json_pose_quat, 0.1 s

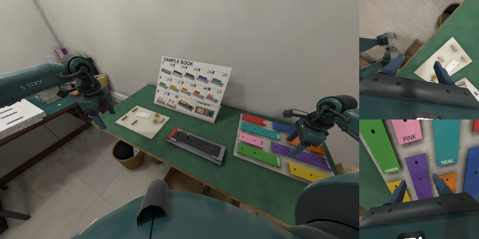R 328 -529 938, 0 0 -100, 82 -58 -1, 68. L 515 224 1031, 0 0 -100, 99 -14 0, 80. Base. Camera 111 -13 1366, 72 -11 -68, -16 -99 0
{"right": {"position": [0.328, -0.529, 0.938], "rotation": [0.002, -0.888, -0.460, 0.001], "gripper": 0.068}, "left": {"position": [0.515, 0.224, 1.031], "rotation": [0.002, 0.756, 0.655, 0.000], "gripper": 0.080}, "base": [0.000, 0.000, 0.000]}

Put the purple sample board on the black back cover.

{"right": {"position": [0.328, -0.530, 0.925], "rotation": [0.002, -0.888, -0.460, 0.000], "gripper": 0.066}, "left": {"position": [0.515, 0.224, 1.032]}}
